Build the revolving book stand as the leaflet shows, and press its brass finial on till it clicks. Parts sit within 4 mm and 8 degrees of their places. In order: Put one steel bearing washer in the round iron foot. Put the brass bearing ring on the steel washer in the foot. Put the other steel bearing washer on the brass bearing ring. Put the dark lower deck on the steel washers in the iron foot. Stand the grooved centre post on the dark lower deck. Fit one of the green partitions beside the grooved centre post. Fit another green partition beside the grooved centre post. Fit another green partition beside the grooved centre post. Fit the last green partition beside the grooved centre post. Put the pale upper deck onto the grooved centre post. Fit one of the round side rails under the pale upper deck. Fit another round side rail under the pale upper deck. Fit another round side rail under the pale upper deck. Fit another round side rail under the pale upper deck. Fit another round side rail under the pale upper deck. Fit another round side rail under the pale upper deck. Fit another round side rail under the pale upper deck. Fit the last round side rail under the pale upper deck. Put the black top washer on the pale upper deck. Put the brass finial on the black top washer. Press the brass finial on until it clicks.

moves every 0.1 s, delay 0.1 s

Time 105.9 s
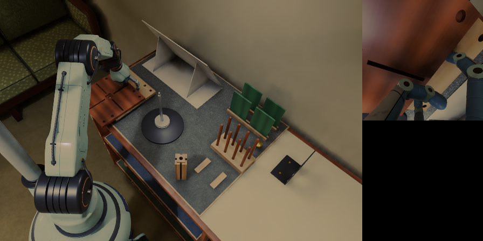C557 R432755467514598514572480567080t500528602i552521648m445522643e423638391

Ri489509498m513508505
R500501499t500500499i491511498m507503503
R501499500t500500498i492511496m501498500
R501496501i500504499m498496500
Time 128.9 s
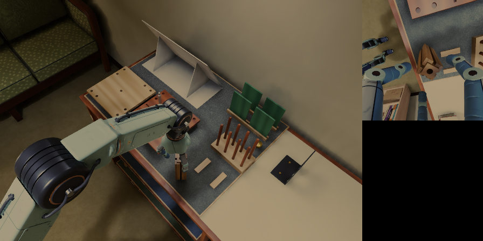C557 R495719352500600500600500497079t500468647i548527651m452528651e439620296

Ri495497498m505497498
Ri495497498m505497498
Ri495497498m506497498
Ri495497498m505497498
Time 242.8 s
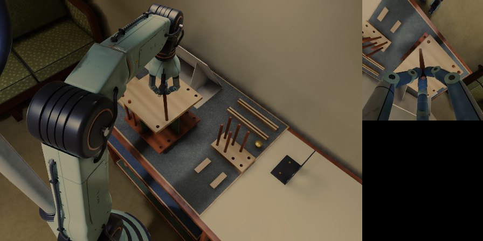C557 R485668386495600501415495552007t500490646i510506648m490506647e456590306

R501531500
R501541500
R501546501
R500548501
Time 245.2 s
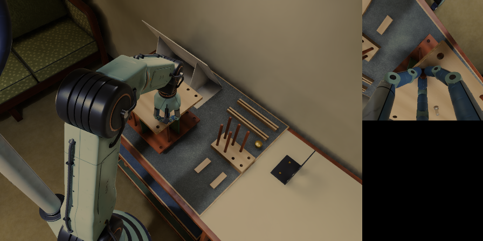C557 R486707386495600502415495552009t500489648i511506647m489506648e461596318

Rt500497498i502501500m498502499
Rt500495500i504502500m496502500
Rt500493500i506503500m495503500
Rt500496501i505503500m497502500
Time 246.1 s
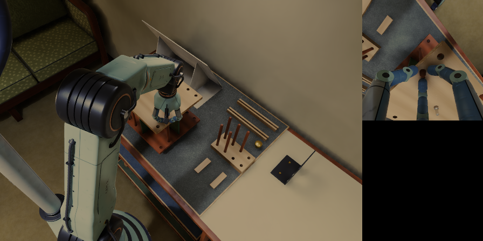C557 R486707386495600502415495552021t500482646i516509647m484509647e461596318

R500498500m500499500
hold
hold
hold
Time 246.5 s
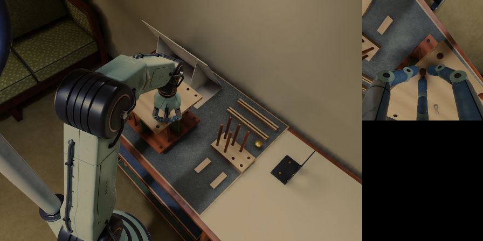C557 R486706386495600502415495552020t500483646i516509647m484509647e461595317

R507489498t500497500i502501500m498502500
R517479495
R531482491
R544490490
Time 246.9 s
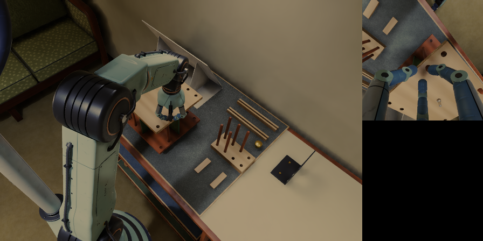C557 R491700385495600502415495552024t500480646i517510647m483510647e461595315

R551500492500500499500
R552507495500500498500
R552512496499500498500
R552513497499500498500
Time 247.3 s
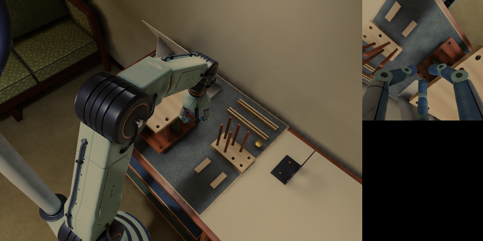C557 R513701382496600502415495552025t500480646i518510647m482510647e469597316

R550513497499500498500
R551512497500500497500
R552512497500500497500
R551511496
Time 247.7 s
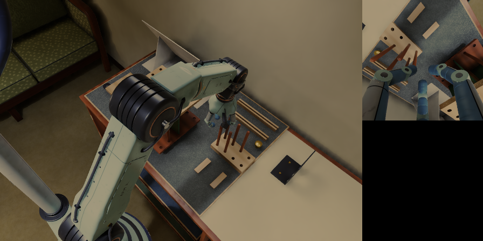C557 R535706380498600501415498552025t500480646i518510647m482510647e481605322

R551511495499500498500
R549510496
R540509497
R529507498
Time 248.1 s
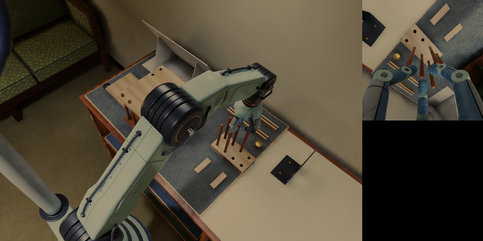C557 R557711378499600500415499552025t500480646i518510647m482510647e494615325

R515503499
hold
hold
hold
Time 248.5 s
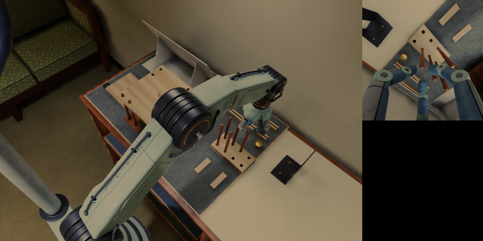C557 R562712378500600500415500552025t500480646i518510647m482510647e499620326

R500508500
R501515501
R501518501
R500516500
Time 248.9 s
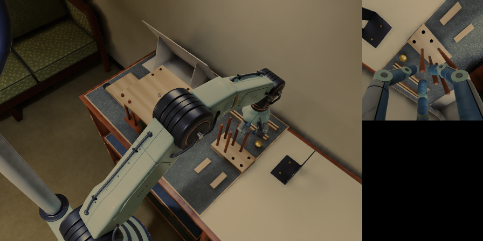C557 R563716378500600500415500552025t500480646i518510647m482510647e499621327

R500511500
R500506500
hold
hold
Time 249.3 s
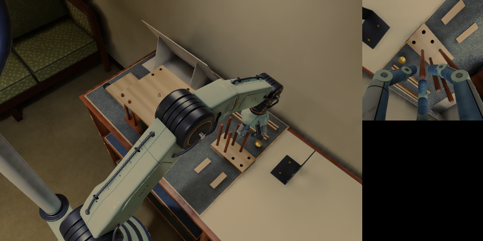C557 R563720378500600500415500552025t500480646i518510647m482510647e500623328

hold
Rt500511500i492496500m508495500
hold
Ri492495500m508495500
hold
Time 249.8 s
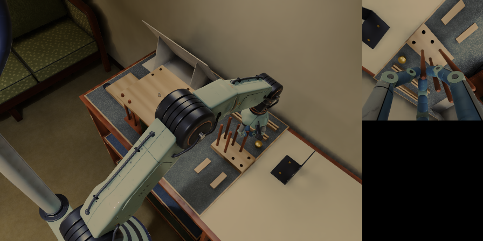C557 R563720378500600500415500552010t500489647i512507647m488507648e500623328

Ri494496499m506497499
Rt500503499i492495497m508496496
Rt500504499i490494496m510495495
Rt500506498i488494494m512495493
Rt500508497i486495493m513495493
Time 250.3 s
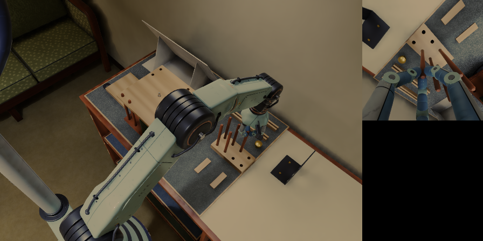C557 R563720378500600500415500552007t500489648i511505648m489505648e500623328

Rt500509495i486496492m513496492
hold
hold
R500487500
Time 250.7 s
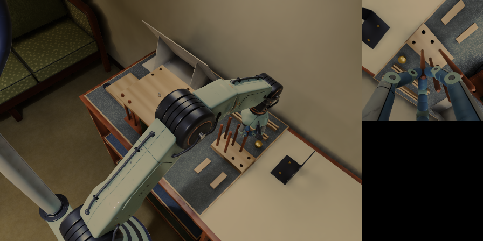C557 R563720378500600500415500552007t500490647i510506648m489506647e500623328

R499474500
R496468498
R490468495
R478468489
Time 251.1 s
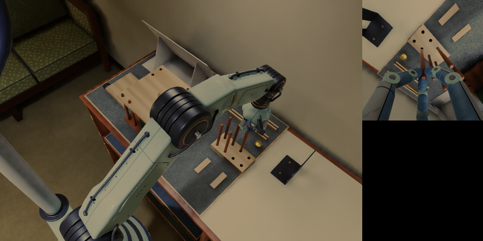C557 R561710377500600500415500552007t500490646i510506648m489506647e498619326

R467470484
R460470484
R458470486
R458470491
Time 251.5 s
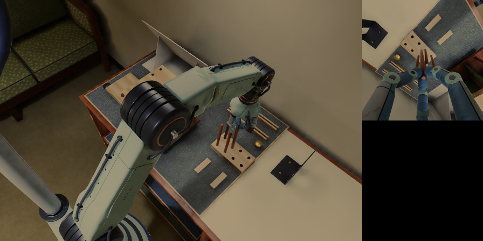C557 R547696371501600501415500552007t500490646i510506648m490506647e486606318

R458470496
R458470500
R457469504
R456469506
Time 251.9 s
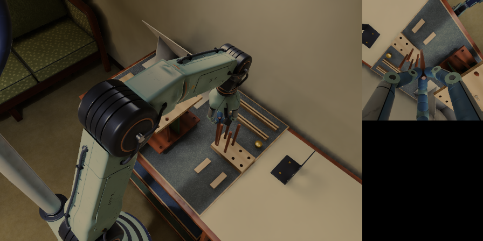C557 R526681370501600500415500552007t500490646i510506648m490506647e469594308

R456470508
R457472509
R455474509
R453477509
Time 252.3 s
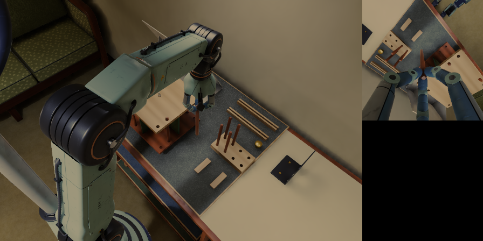C557 R507669374501600500415500552007t500490646i510506648m490506647e459590302

R451480509
R450485509
R452489508500501501500
R460493506
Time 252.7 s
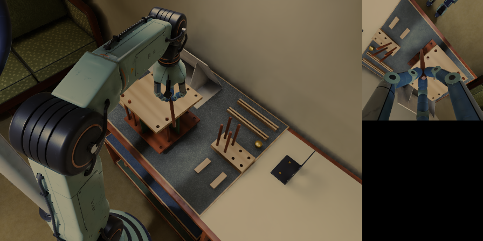C557 R486662377501600500415501553007t500490646i510506648m490506647e452588297

R470497505
R484499503
hold
hold
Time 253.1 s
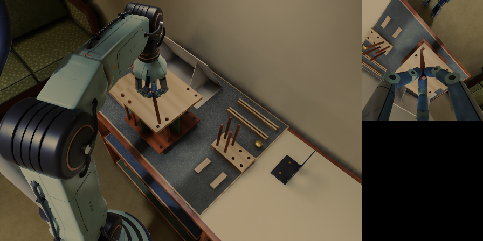C557 R477661378500600500415500553007t500490646i510506648m490506647e451588296

R500500500
hold
R500503501499500502500
R501505501499500504500
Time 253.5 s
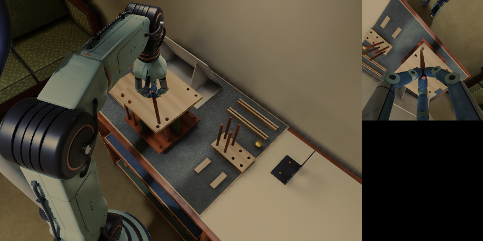C557 R477661378500600500415500553007t500490646i510506648m490506647e451588296

R501505501499500503500
R500503500
R500503500
R500504500
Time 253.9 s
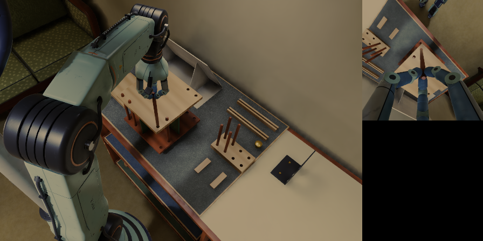C557 R477663378496600499415498553007t500490646i510506648m490506647e452588297

R500505500
R500506500
R500507500
R500507500
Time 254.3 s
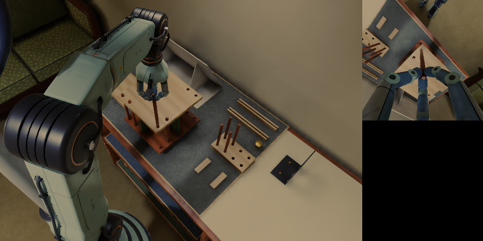C557 R477666378496600499415498553007t500490646i510506648m490506647e452588298

R500505500
hold
hold
hold
R500509500
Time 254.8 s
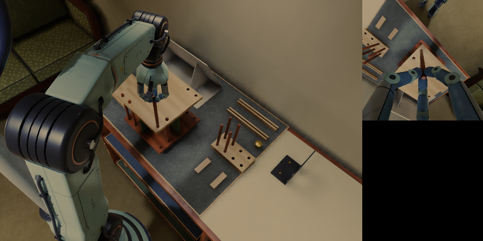C557 R477667378496600499415498553007t500490646i510506648m490506647e452588298

R500520500
R500532501
R501540501
R501547500
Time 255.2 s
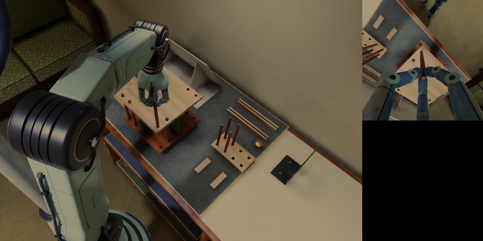C557 R477678379496600498415498553007t500490646i510506648m490506647e453589301

R500547500
R500539500
R500528500
R500515500
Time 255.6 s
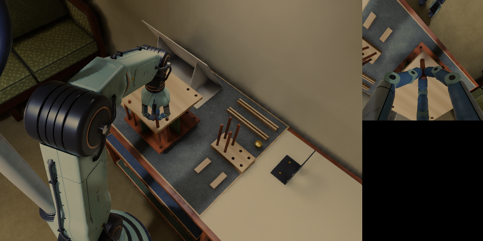C557 R478696378496600498415498553007t500490646i510506648m490506647e456591308

R500504500
hold
hold
R500506500
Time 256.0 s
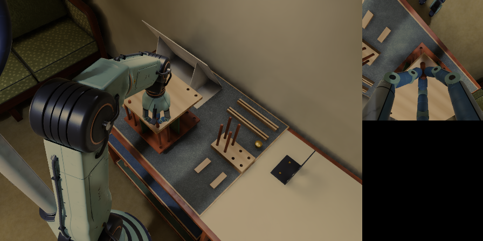C557 R478698378496600498415498553007t500490646i510506648m490506647e456591308

R500512499
R500515499
R500514500
R500512500
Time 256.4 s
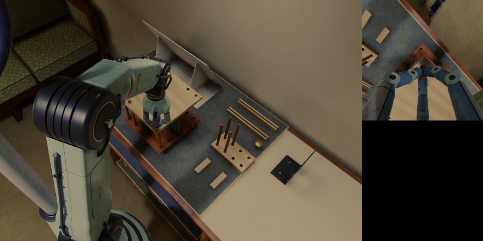C557 R478703378496600498415498553007t500490646i510506648m490506647e456592310

R500510500
R500506500
hold
hold
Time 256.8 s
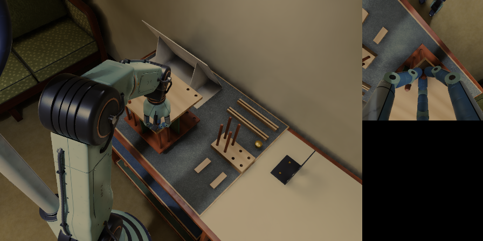C557 R478707378496600498415498553007t500490646i510506648m490506647e457593312

Rt500500501i499499499m502499500
Rt500499500i499500500m501500500
Ri500501500m499500500
Rt500498499i502501499m498502499
Rt500496499i503502499m496503499
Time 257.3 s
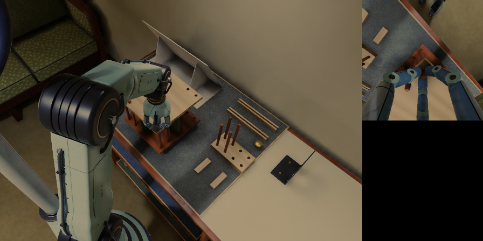C557 R478707378496600499415498553010t500488647i512507648m488507647e457593312

Rt500494500i505503499m494503500
Ri503502499
Rm497501500
hold
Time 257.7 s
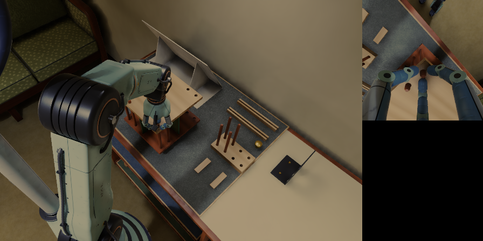C557 R478707378496600499415498553020t500483647i516509646m484509646e457593312

R500499500
R500498500
R500498500m501499501
R500498500i499499500m501499500
hold
